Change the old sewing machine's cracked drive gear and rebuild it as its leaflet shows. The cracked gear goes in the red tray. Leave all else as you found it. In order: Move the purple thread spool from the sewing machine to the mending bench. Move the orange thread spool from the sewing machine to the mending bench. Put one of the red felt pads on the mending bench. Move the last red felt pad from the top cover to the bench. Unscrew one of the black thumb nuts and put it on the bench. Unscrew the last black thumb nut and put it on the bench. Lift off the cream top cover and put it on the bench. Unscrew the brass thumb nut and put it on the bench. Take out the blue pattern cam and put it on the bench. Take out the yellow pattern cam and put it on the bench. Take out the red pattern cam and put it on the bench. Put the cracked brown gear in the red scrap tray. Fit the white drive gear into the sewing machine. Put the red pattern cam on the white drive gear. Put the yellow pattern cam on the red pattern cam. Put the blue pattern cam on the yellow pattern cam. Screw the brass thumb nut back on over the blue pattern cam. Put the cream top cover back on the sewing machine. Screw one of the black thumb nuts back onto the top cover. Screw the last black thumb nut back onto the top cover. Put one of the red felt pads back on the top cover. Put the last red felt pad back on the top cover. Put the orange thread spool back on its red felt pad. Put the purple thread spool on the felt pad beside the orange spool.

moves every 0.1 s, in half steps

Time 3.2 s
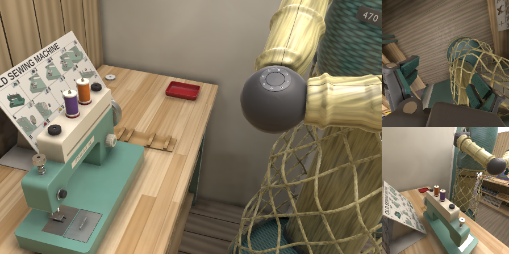C535 R657600364500600500440500580112e543571375

B560500500
B560500499
B556500499
B549500500
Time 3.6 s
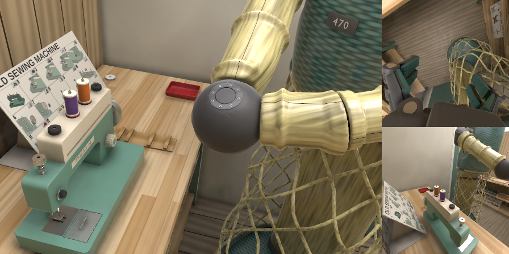C535 R637600349500600500440500580112e523571360

B539500500
B526500500
B513500500
B503500496
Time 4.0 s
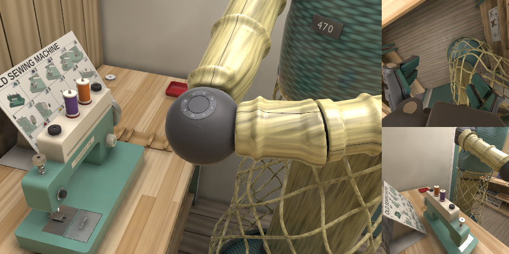C535 R629600343500600500440500580112e513571352

B500500487
B500500477
B499500466
B499500456
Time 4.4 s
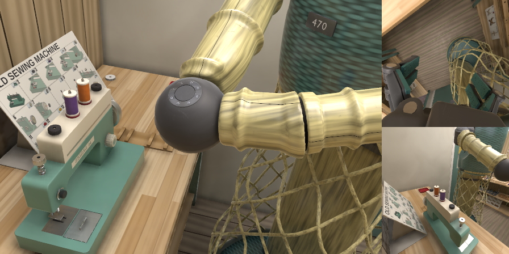C535 R622600341500600500447500585112e508571358

B499500448
B499500441
B500500434
R498500499 B500500429
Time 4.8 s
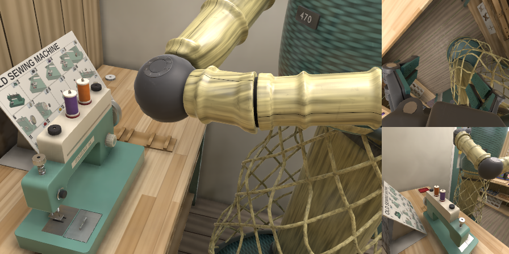C535 R606600340500600500464500593112e498571377

R497500501 B500500425
B500500423
B500500422
B500500423
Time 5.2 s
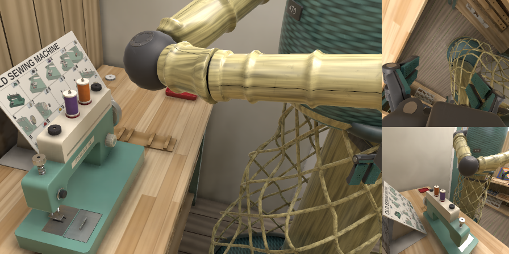C535 R585599343500600500487500599112e489571404

B500500425
B500500428
B500500434
B500500441
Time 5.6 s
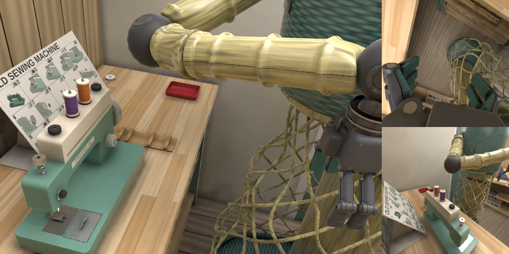C535 R568599349500600500509500600112e487571430

B500500448
B500500457
B500500466
R501500498 B500500476
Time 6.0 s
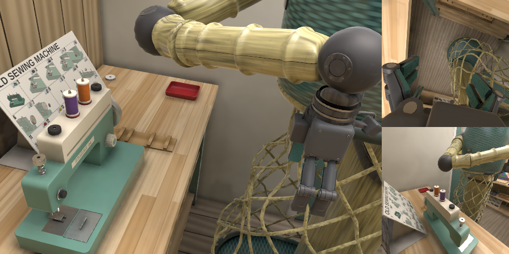C535 R558599354500600500521500598112e488571447

B500500487
R501500498
hold
hold
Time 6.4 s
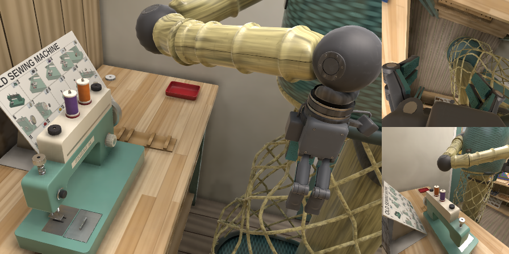C535 R557600355500600500522500598112e489571449

hold
R466486525500500504500
R433476551502498507500e471472564
R419474563502498507500
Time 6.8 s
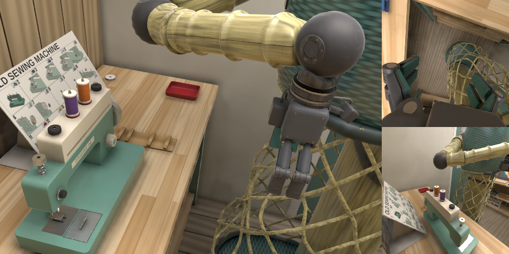C535 R548596362497600500521500598112e485568456

R420476561503498510500e472468577
R422476557503498510500
R423478553503498510500e476466577
R422474557503500510500
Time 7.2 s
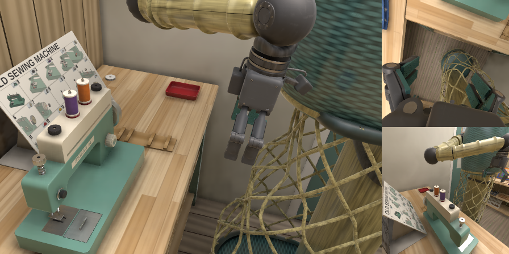C535 R530591374490599501520501598112e479560474

R421474559503500510500e483462575
R420474556503498510500
R422478555504498510500
R430482558504500510500e486426578
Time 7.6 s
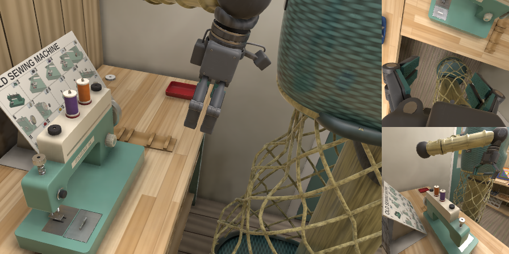C535 R513586387483598503519500598112e475551491

R440490560503500510500e485394580
R443492562502500512500e489374577
R443490562502500512500e497376574
R445490562503500510500
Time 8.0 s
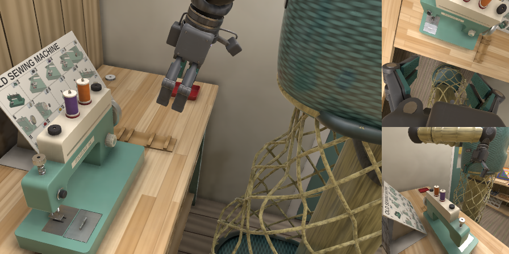C535 R500583400474596504519501598112e473526509

R447490563503500510500
R446492565503500510500
R446490565503500510500
R447490563502502512500e524478570
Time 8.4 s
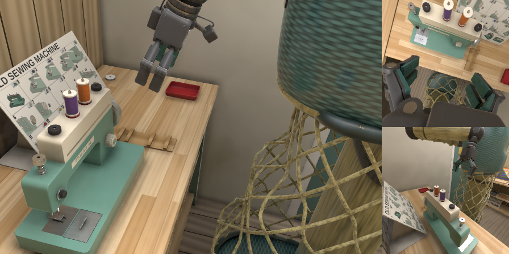C535 R488582415467594506519501598112e477518525

R449490557502502512500
R469494535
hold
R501500498502500501500
